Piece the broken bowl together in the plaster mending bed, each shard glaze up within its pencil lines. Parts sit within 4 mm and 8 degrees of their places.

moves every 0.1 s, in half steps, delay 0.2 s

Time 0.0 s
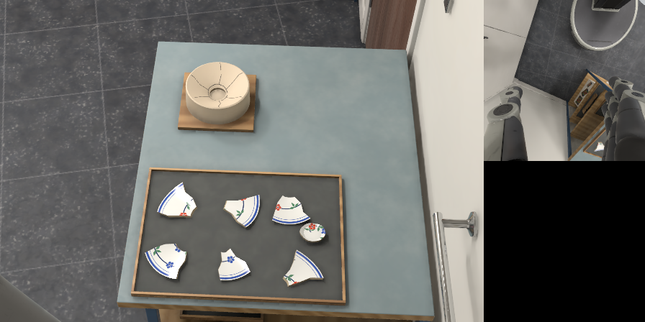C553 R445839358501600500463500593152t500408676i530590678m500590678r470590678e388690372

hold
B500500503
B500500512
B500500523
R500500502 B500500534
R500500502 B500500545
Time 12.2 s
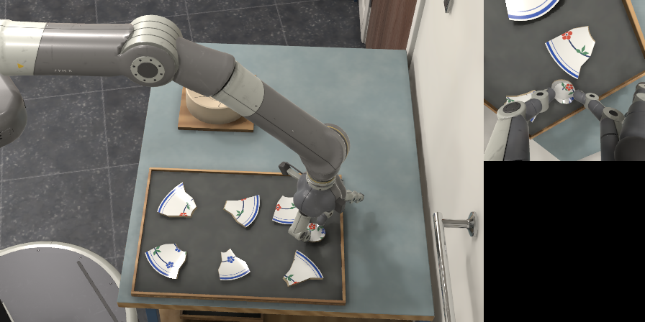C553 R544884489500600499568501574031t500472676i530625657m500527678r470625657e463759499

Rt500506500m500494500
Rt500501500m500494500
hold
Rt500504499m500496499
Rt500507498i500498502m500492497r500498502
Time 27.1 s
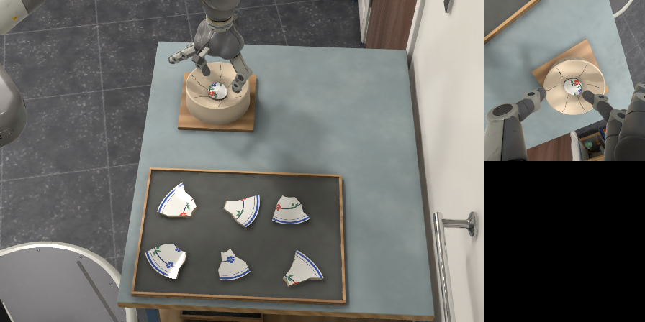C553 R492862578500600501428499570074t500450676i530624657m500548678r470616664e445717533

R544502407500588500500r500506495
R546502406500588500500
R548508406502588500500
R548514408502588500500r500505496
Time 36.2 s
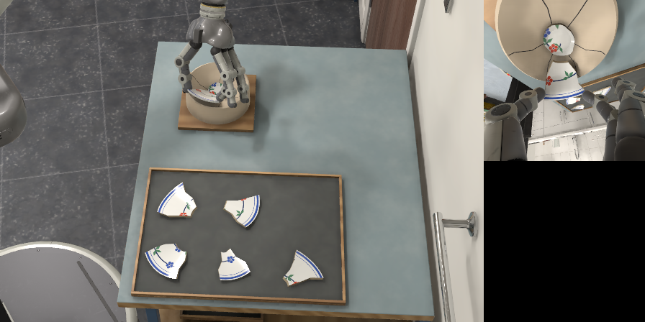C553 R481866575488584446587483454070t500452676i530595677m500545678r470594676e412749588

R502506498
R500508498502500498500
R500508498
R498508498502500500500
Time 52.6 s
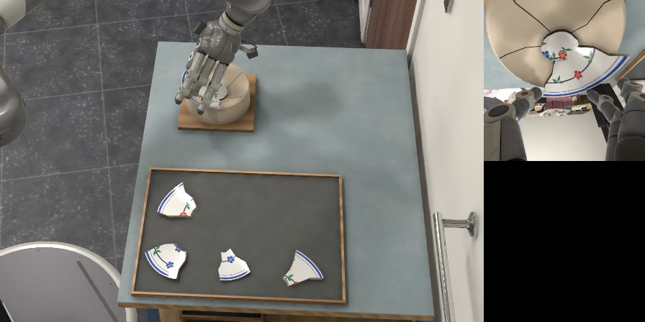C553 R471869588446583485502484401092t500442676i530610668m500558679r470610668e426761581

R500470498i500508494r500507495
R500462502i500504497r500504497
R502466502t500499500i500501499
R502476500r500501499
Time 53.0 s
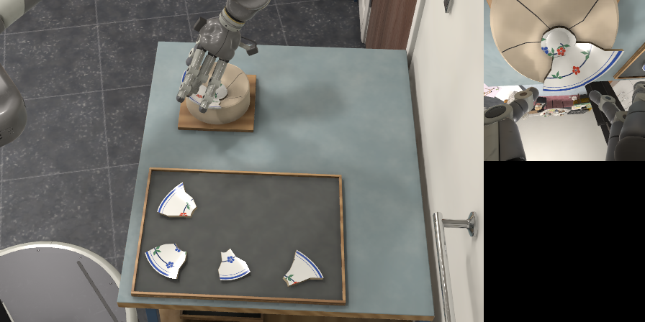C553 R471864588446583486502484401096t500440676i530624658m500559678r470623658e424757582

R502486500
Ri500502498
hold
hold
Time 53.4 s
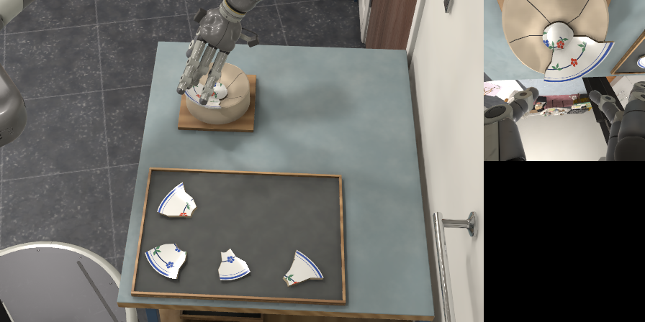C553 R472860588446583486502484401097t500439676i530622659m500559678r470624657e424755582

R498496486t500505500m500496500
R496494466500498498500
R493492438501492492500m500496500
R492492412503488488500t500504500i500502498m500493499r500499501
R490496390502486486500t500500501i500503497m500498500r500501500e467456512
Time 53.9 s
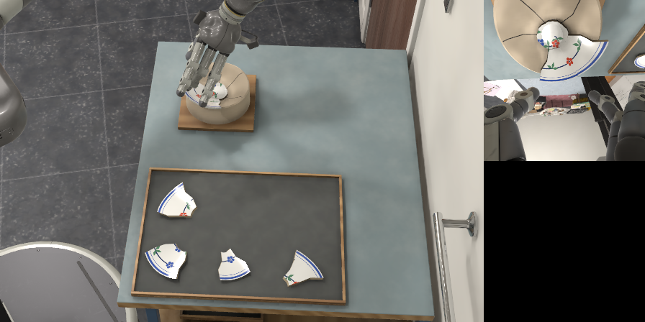C553 R471859581449585484504484401090t500443676i530622659m500556678r470624657e422751583

R491500380502486484500t500503500i500502498m500492499r500499501e469460509
R487500379502486484500t500499500i500504496m500502500r500500499e474460505
R485498381502484484500t500500499
R487500381504484481500t500499500r500504496
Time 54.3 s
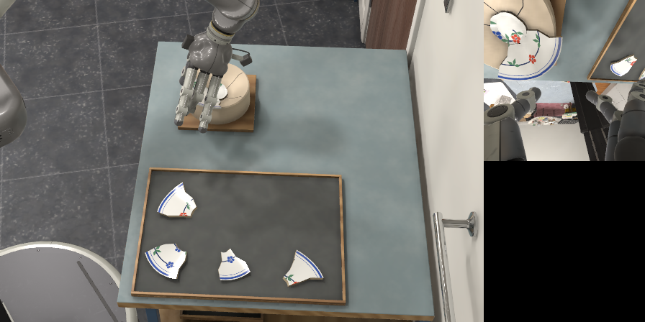C553 R469859558459590483511487402082t500444676i530621660m500550678r470623658e416741584

R489502380504484481500i500503497r500503497
R491508378504484483500r500503497
R491514376504484483500r500503497
R488520373504484483500r500503497e542478459
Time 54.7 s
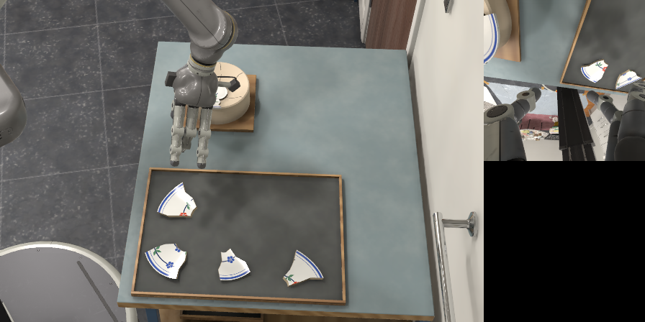C553 R467860532473595483522489403087t500443676i530621660m500554678r470620661e417732580

R484522373506486483500i500503497r500503497e556478444
R484522375506486483500
R489522379506486485500r500503497
R491522384506486485500i500503497r500503497
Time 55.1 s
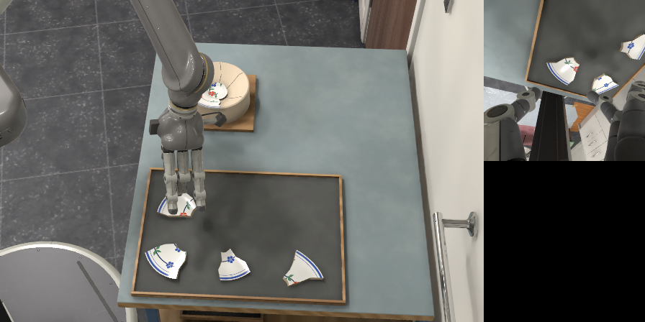C553 R464864504487598486532490406087t500443676i530620661m500554678r470618663e430726566

R492524390506486485500e570482382
R491530402507488487500i500503497r500505496e562500389
R491540418507490489500i500503497r500506495e556520403
R496544446i500503497e541532437
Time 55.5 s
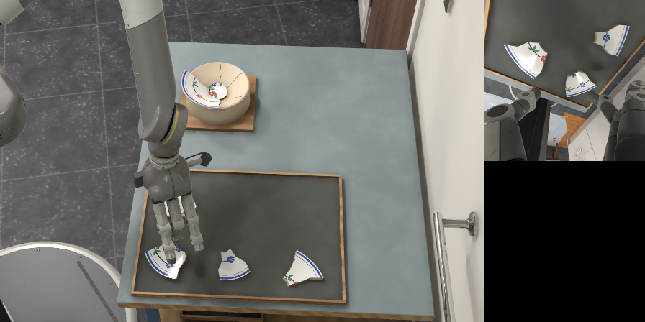C553 R462870479498599490541492409087t500443676i530618663m500554678r470615665e446723541

R499542476502498496500r500505496
R501530494i500505496r500505496
R502518500r500505496
R502508502i500505496r500503497
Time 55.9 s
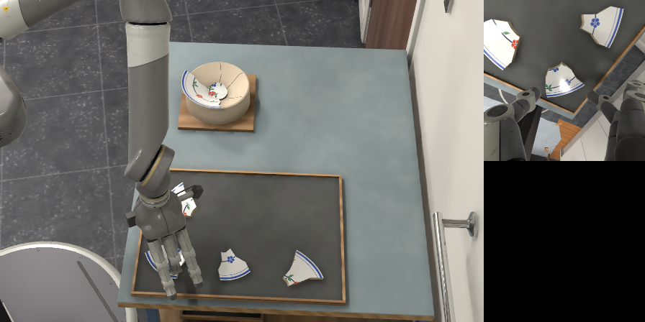C553 R461880469503600493544493411087t500443676i530616664m500554678r470621660e453730531

Ri500505496
Ri500504496
R500500500
Ri500504496
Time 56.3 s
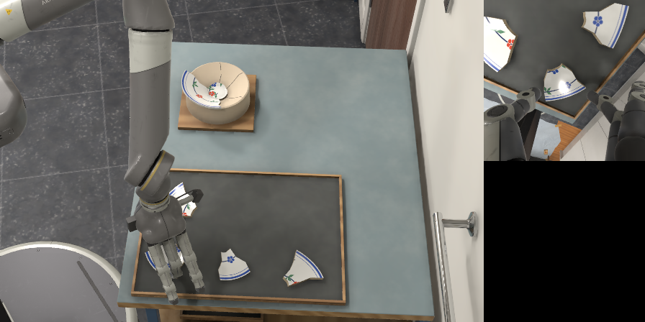C553 R461881469503600493544492411087t500443676i530621660m500554678r470624657e453731532

R502502500
R502504500
R502508502
R502512504498500500500
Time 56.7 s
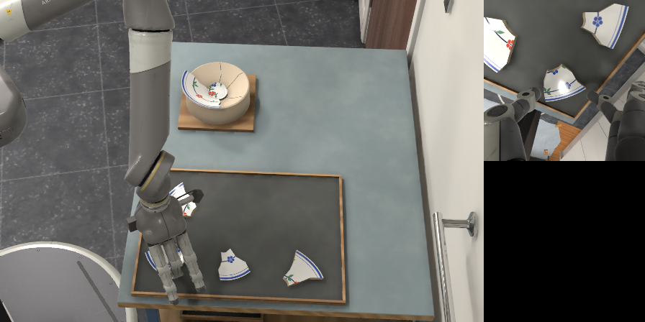C553 R462882469503600493544492411087t500443676i530621660m500554678r470624657e453732531

R502514504
R502512502
R504510500
R502508500
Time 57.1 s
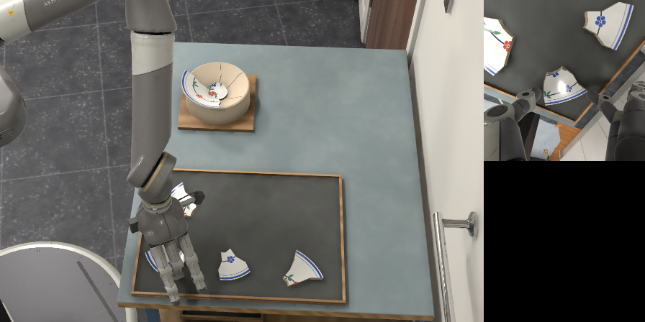C553 R462884470503600492544492411087t500443676i530621660m500554678r470624657e454734532

R500506500
R500506500
R500506500
R500506500
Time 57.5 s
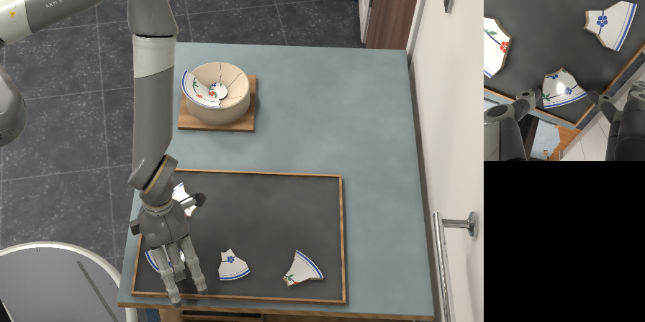C553 R462886470503600492544492411087t500443676i530621660m500554678r470624657e454736532

R500500500
hold
hold
hold
hold
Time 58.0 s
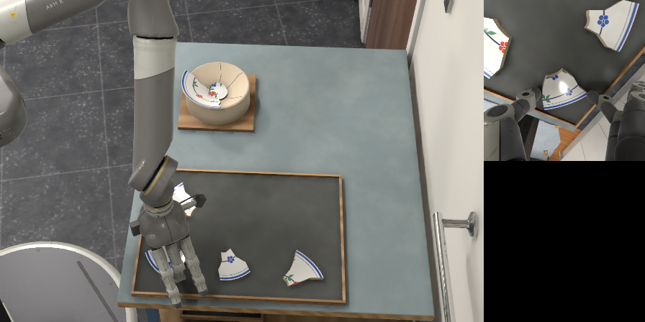C553 R462886470503600492544492411087t500443676i530621660m500554678r470624657e455736532

hold
Rt500501500i500503497m500499500
Rt500505500m500495500
hold
Rt500505500i500504496m500495500
Rt500505500m500495500
Rt500501500m500499500
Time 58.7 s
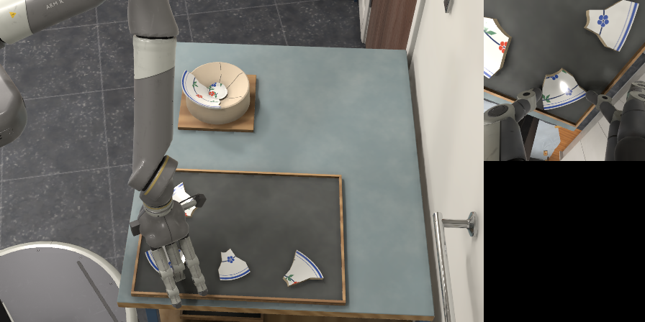C553 R462886470503600492544492411080t500446676i530620661m500550678r470624657e454736532

Rt500504500i500503497m500493500r500498502
Rt500508500i500499500m500487499r500493506
Rt500510499i500496503m500483498
Ri500494504r500492506
Rt500511499i500496503m500483498r500492506
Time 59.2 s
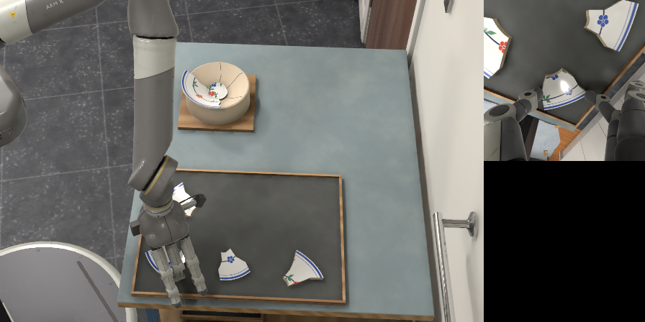C553 R462886470503600492544492411078t500448676i530613666m500549678r470619662e455736532

Ri500498502r500492506
Rr500492505
Ri500500499r500492505
Ri500499500r500492505
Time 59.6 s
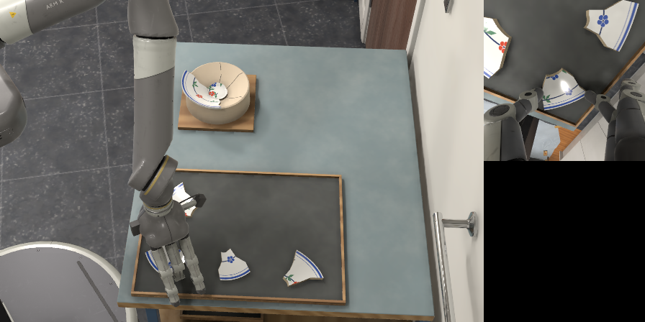C553 R462886470503600492544492411077t500448676i530609670m500549678r470610668e454736532

R500498502i500496502r500492505
R500496502i500493504r500492504
R500492500
R500486498i500494503
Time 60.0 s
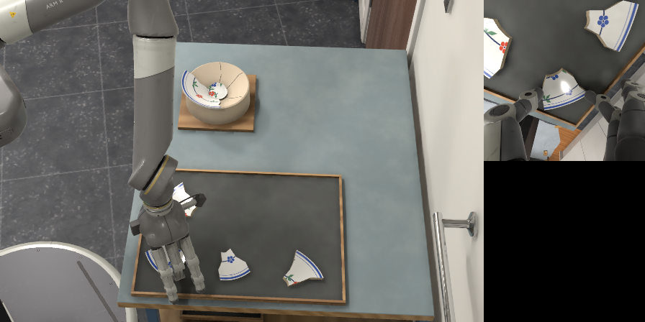C553 R463886470503600492544492411077t500448676i530605672m500549678r470600674e454736533

R502482498i500496502r500496501
R502482500i500496502r500497501
R500486500
R500490500
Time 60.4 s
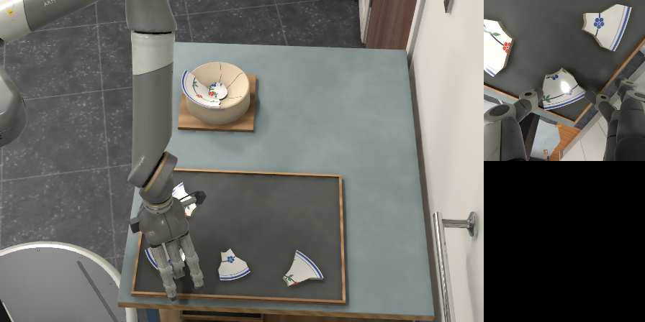C553 R463882470503600492544492411077t500448676i530598675m500549678r470595676e453733532

R500494500
Rt500510499i500498500
R500498498
Ri500498501m500482497
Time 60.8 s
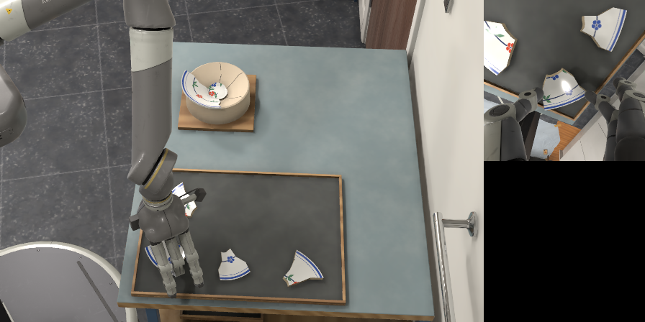C553 R463881470503600492544492411077t500449676i530597676m500550678r470595676e453731533

hold
R501496506
R500488516500502500500
R504478538498512502500
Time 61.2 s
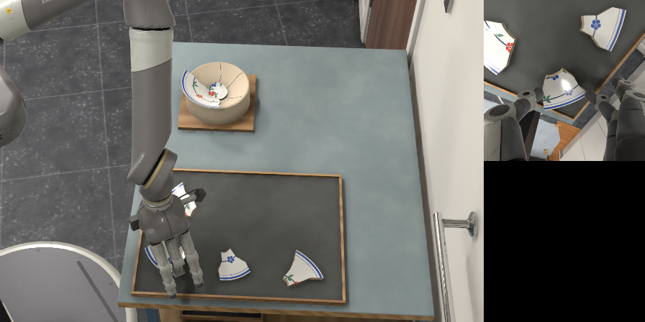C553 R463880470503600492544492411078t500449676i530595677m500550678r470595676e452731533

R511470563498524504500
R515468579498530504500
R515470585499532506500
R516474587499534508500
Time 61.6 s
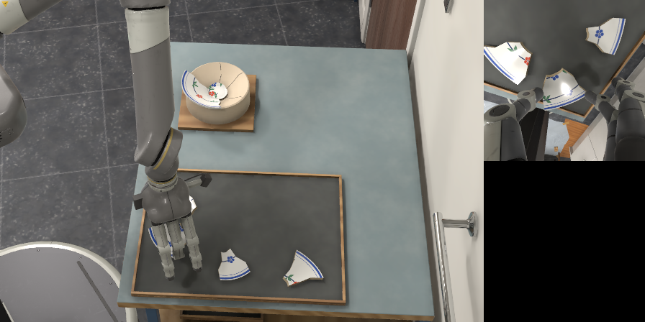C553 R464875482500600491530492405078t500449676i530595677m500550678r470595676e445725544

R516474591499538508500
R519470599499542508500e441516587
R519466605501544510500e442518579
R518466609501548510500e448514562
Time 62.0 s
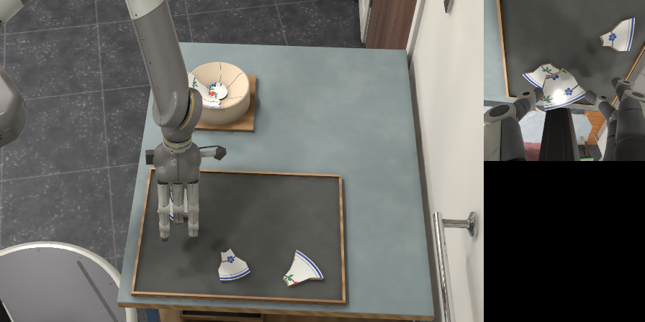C553 R468867506490599492498492400078t500449676i530595677m500550678r470595676e433727563

R516466613501550510500e453508547
R515466615503550512500e462508536
R515472617506550515500
R515484619508552519500
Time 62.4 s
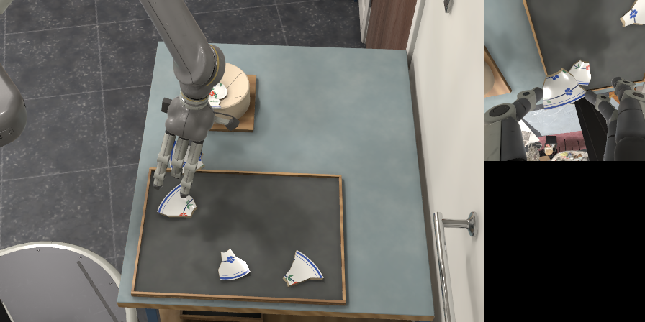C553 R471860528482598497465491407078t500449676i530595677m500550678r470594676e422729575

R515494619511552525500
R513500619513552529500
R515502619517554528500
R519502617521554526500
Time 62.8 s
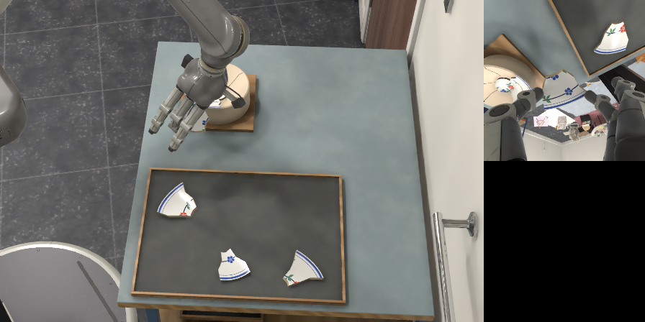C553 R473858559465592516430485430077t500449676i530595677m500549678r470594676e423734577

R521500616525554523500
R523500616526554521500
R522504610526550517500
R518516593523542512500e508532503
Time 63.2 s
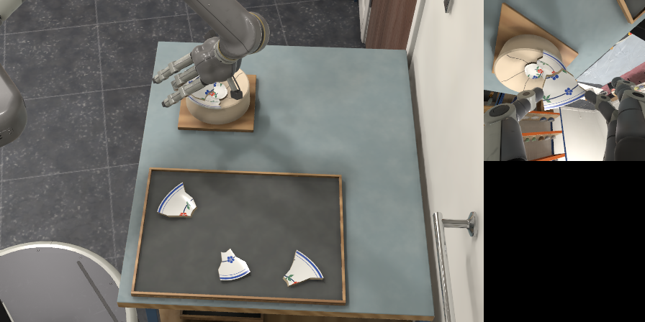C553 R477857582461582541412480456077t500449676i530595677m500549678r470594676e429740574

R512528569519532508500e503536508
R504536540512518503500
R504532518508508499500
R503522506
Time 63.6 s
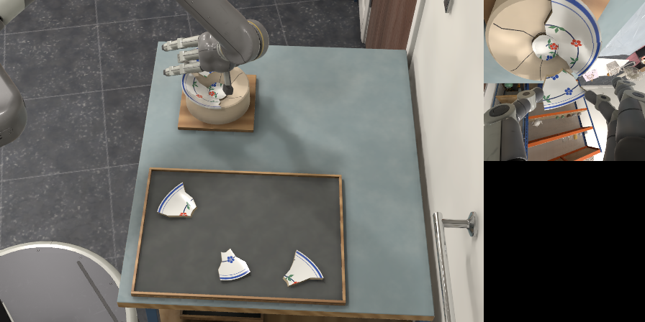C553 R479864599467573559406478475077t500449676i530595677m500549678r470594676e430748575

R502512502
hold
hold
R500500498
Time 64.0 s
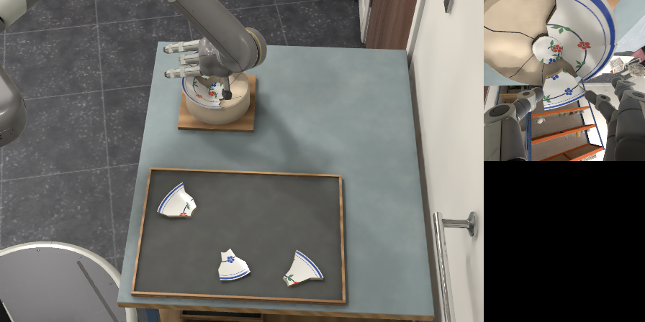C553 R480866600468573561405478476077t500449676i530595677m500549678r470594676e431750575

hold
hold
R500504500
R500508500502500500500
R498510500
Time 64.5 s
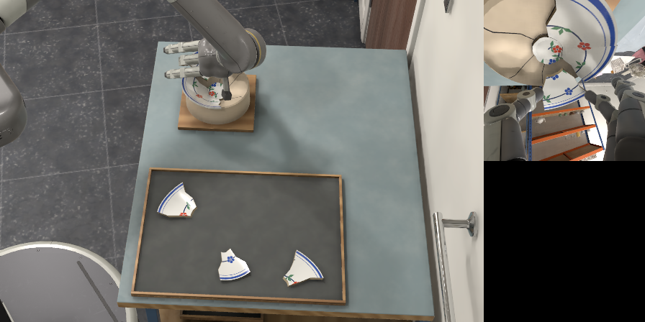C553 R480866600468573561405479476077t500449676i530595677m500549678r470594676e431751575

R498510500502502500500
R498510500
R498508500
R500508500
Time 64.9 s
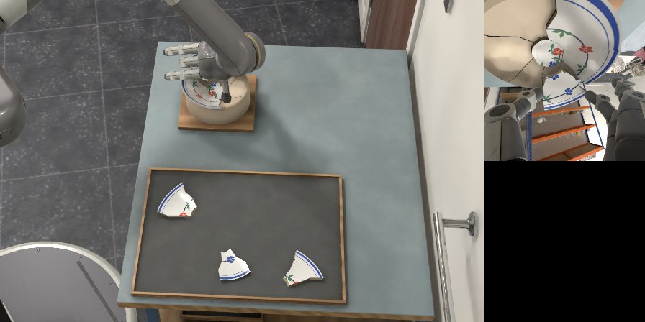C553 R479869600469572562405479476077t500449676i530595677m500549678r470594676e432752575

R498508500
R498506500
R498504500
R498502498
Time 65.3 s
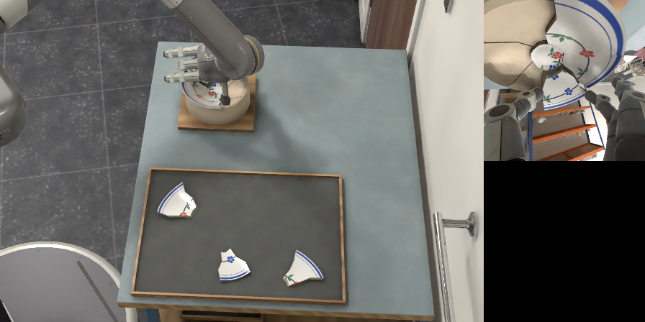C553 R479870600469572562405479476077t500449676i530595677m500549678r470594676e432753575

R498502498
hold
hold
R500502500t500505500m500490499
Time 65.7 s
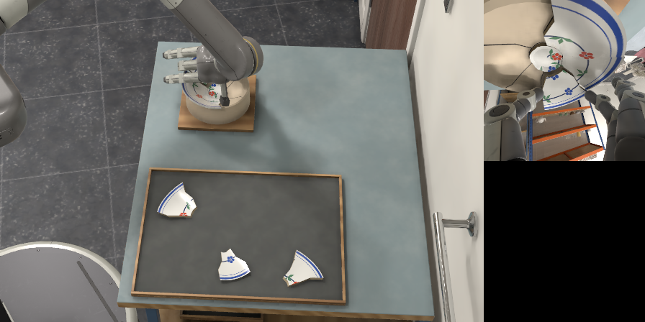C553 R479871600469572562405479476077t500449676i530595677m500550678r470594676e432753575

Rt500501500m500499500
Rt500498500m500501500
Rm500502500
R500500500
R500498500
R500492500t500497501
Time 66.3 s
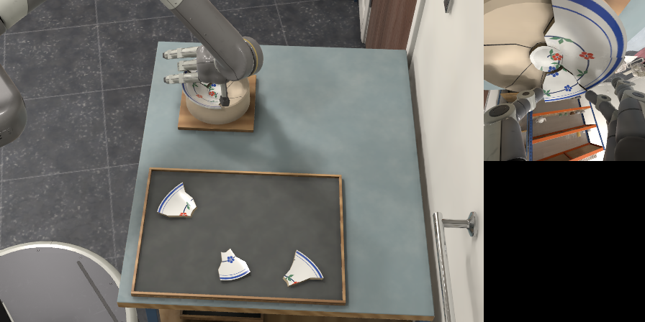C553 R479871600469572562405480476079t500448676i530595677m500551678r470594676e432753575

R502482500
R502472498t500493501i500514493m500508500r500514493
R500464498t500492500i500520488m500509500r500520489
R500464500i500520487r500520488
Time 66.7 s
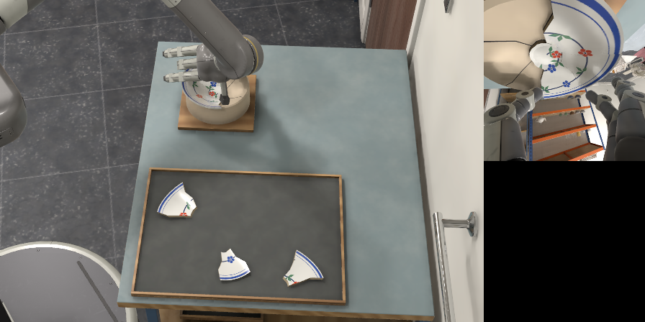C553 R479867599469572562405479476085t500445677i530597676m500553678r470597675e431750575

R498474500t500497499i500517488r500516489
R500484502i500512491r500511491
Rr500508494
R500498500t500499500i500503497
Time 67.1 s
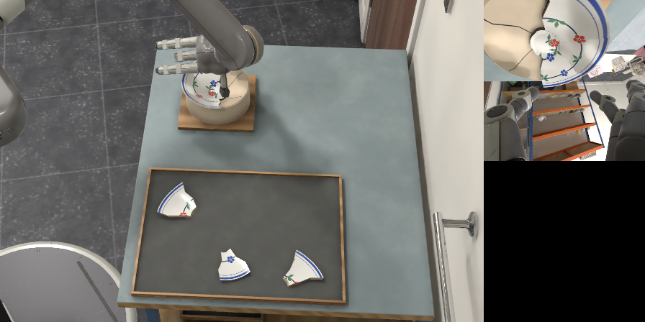C553 R479861599469572562405479476098t500439676i530619662m500560678r470619662e430746575

Rt500499500
Ri500501499r500501499
R502498496500496500500t500507500m500493500
R508496485498490500500t500512500m500489500
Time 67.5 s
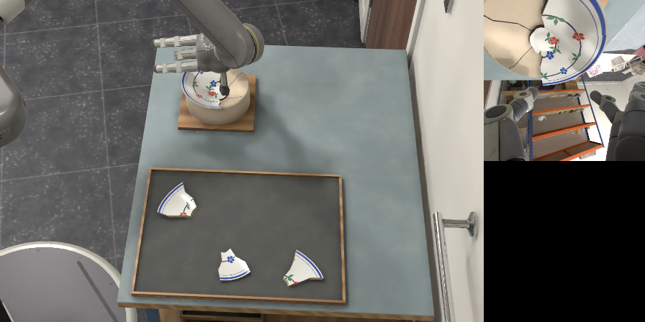C553 R479861599469572562405479476099t500438676i530621660m500560678r470624657e430745575

R517494468496474496500m500489500e520510484
R526496447491452493500m500490500e535522472
R533496436487432489500t500504500m500495500
R539496429486420485500t500503500m500496500
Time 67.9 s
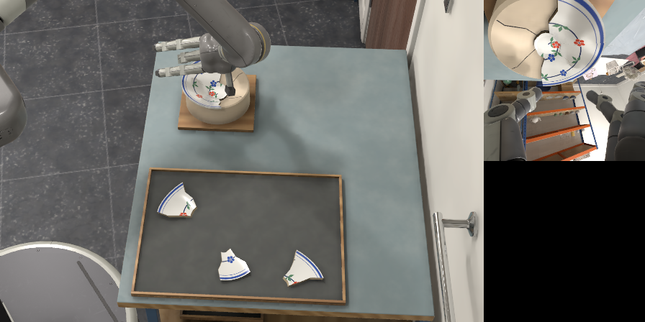C553 R481860594461574555409480462079t500448676i530623659m500550678r470625657e435748571

R538496427488412483500t500500499m500499500
R536500424490410481500t500504499i500501499m500493499r500498502
R534500422494412479500t500502500i500502498m500499500r500500501
R534498422498412478500t500504500i500501498m500495499r500499501
